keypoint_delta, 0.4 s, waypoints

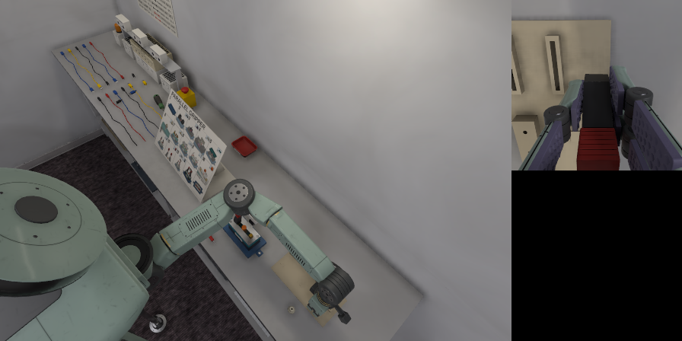R 232 1028 210, 0 100 0, -77 0 -64, 21. Base. Camera 1094, 2 81 59, 100 -3 0

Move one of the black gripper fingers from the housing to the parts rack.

R500532500484501487516501514
